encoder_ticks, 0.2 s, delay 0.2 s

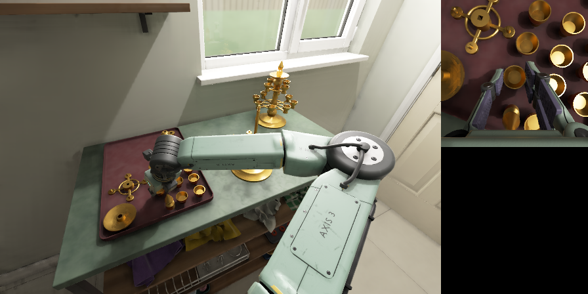R joints 49 105 -86 133 -96 61 45, 638 198 37, 34 34 -88, 71 -70 0, 35. Torso joints 618. Base. Camera 242 -1 520, 79 -1 -62, -1 -100 0
2604,3240,1067,3558,952,2741,2555,35,618,0,0,2048

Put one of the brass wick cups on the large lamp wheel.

2613,3266,1133,3540,1027,2769,2527,27,618,0,0,2048
